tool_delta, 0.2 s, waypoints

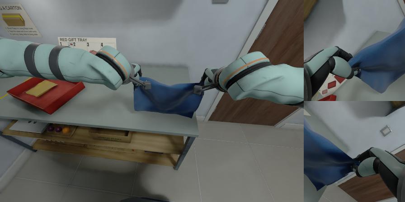R 181 279 320, 3 97 26, 13 -26 96, 0, tips 15 48 98, 19 61 109, 3 49 106. L -61 278 354, 4 97 25, -13 25 -96, 0, tips 14 -36 102, 19 -47 105, 4 -46 104. Base. Head 8 36. Camera 1312, -2 73 68, 100 3 0

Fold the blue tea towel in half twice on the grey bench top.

R500500500t501507496i499498500m500498499 L500500500t500488495i499511496m500503499 B500500500
